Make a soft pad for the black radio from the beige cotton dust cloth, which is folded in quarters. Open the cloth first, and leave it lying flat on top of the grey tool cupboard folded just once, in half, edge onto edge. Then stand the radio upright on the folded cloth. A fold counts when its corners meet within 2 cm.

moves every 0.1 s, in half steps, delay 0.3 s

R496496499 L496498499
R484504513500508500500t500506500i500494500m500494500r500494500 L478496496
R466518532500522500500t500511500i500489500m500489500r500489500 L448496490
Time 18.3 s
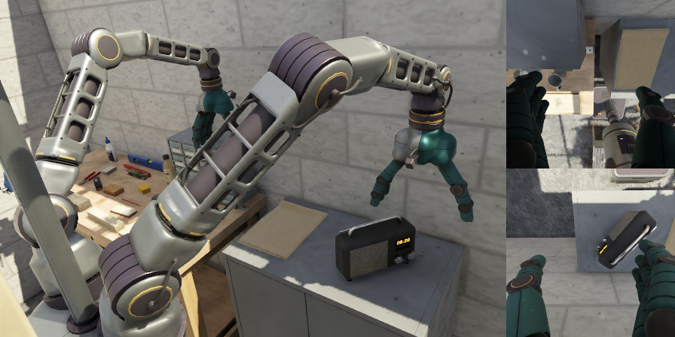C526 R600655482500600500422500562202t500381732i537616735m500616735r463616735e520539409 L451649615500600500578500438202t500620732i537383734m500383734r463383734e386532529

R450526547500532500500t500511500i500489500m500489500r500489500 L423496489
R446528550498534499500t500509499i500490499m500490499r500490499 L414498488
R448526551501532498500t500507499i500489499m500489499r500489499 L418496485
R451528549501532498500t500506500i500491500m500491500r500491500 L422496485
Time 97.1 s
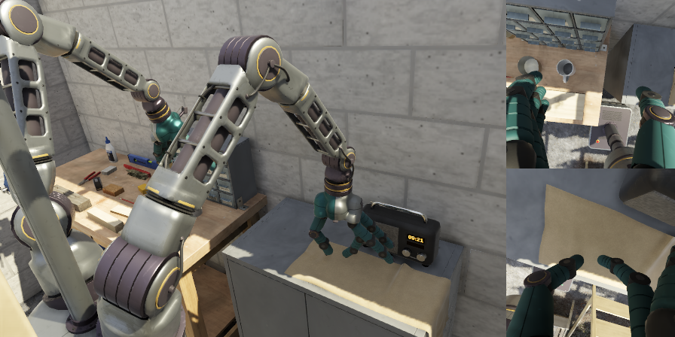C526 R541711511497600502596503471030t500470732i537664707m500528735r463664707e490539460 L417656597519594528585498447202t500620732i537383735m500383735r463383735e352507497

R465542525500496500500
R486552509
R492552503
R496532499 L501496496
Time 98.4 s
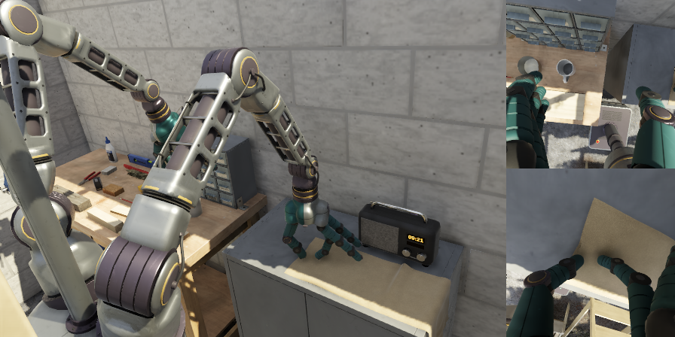C526 R524725524500600500598500478029t500470732i537664707m500528734r463664707e482547473 L417656597519594527585498447202t500620732i537383735m500383735r463383735e352507497

hold
hold
R501500498
R501502498
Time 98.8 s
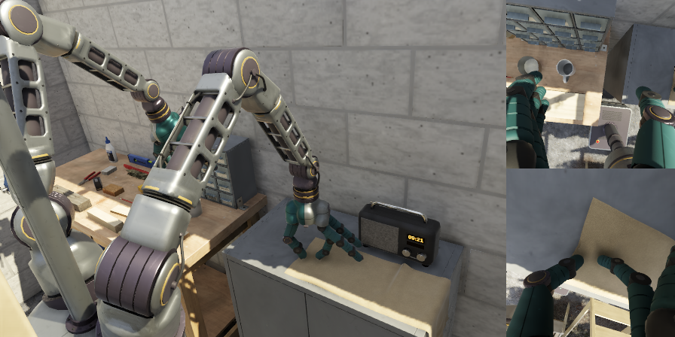C526 R525725524500600500598500478030t500470732i537664707m500528734r463664707e483548473 L417656597519594528585498447202t500620732i537383735m500383735r463383735e352507497

hold
R489504506
R461504530
R433502551
R418502562t500497502
R415504564m500501501
R418504562t500500501i500498501m500496499r500498502
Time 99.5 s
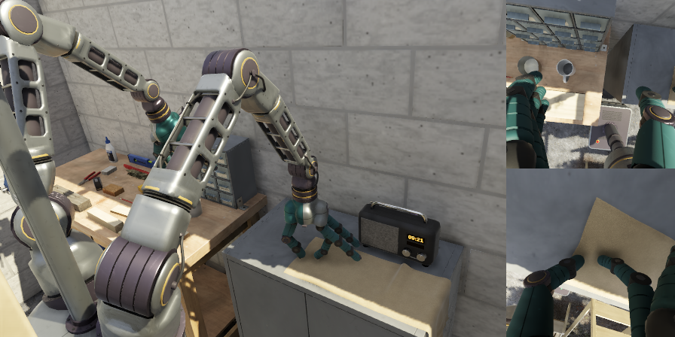C526 R520725528499600501597501478028t500471731i537664707m500528734r463664707e479548476 L417656597519594528585498447202t500620732i537383735m500383735r463383735e352507497

R419504561t500502500i500493506m500493498r500491508
R419504561t500501500i500490508m500495499r500490508
R419502561i500490508r500491507
R418502562i500490507r500494504
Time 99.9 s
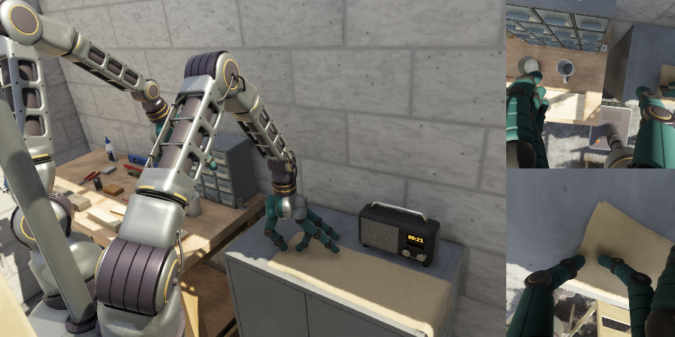C526 R504725541500600500597500478024t500474731i537662708m500527734r463663708e466551484 L417656597519594528585498447202t500620732i537383735m500383735r463383735e352507497

R430504552m500501501r500494504
R459502529t500496502i500499501r500498501
Ri500504497r500502498
R499504497502500501500i500506496r500505496
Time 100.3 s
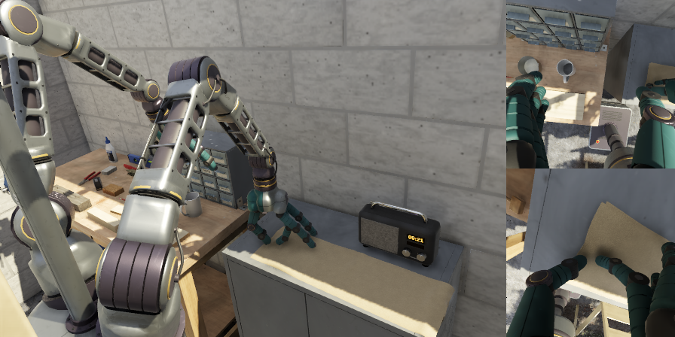C526 R487725553500600499597500478018t500477729i537650718m500523733r463651717e454554489 L417656597519594528585498447202t500620732i537383735m500383735r463383735e352507497

Ri500506496r500506496
R501484498500496500500i500505496r500505496
R499454497500484500500i500503497r500504497
R501426498502474501500t500495502i500508493m500502501r500508493
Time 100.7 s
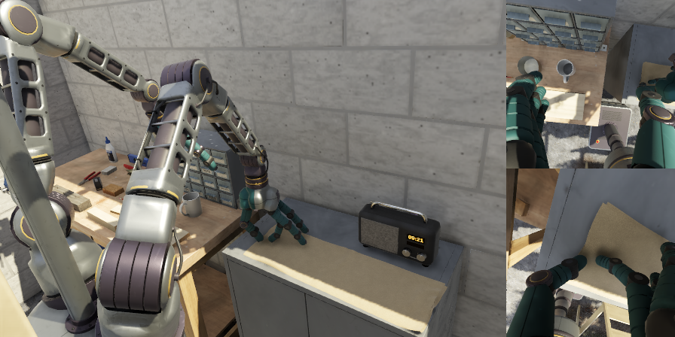C526 R484725556500600500597500478018t500477730i537654715m500524734r463653715e453554490 L417656597519594528585498447202t500620732i537383735m500383735r463383735e352507497

R504410495502472501500t500495501m500504501
R512408492500470500500
R519410490498468499500t500498500m500502500
R528414489497468501500
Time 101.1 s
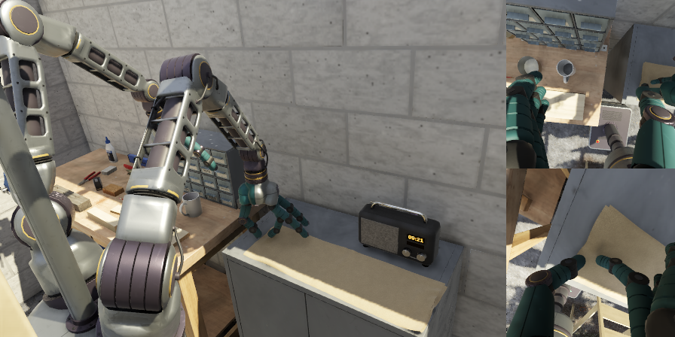C526 R484713556500600501600500493025t500472732i537663708m500526735r463662708e454546483 L417656597519594527585498447202t500620732i537383735m500383735r463383735e352507497

R533416487497468501500
R538416485497468501500
R538414485497468501500
R538414485497468501500
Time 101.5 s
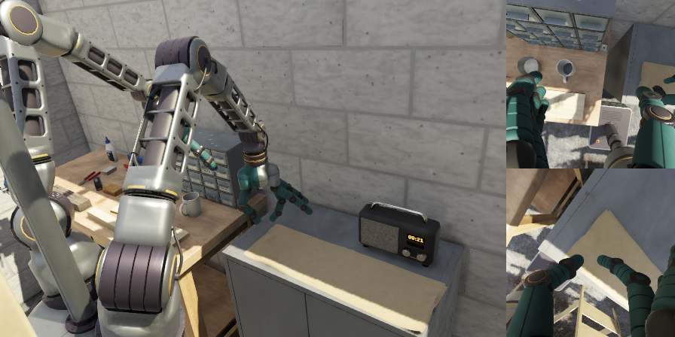C526 R488698554500600501599499513029t500470732i537664707m500527735r463663707e458536474 L417656597519594527585498447202t500620732i537383735m500383735r463383735e352507497

R538416485497468501500
R531430486498472499500
R519458490
R507486494497496501500
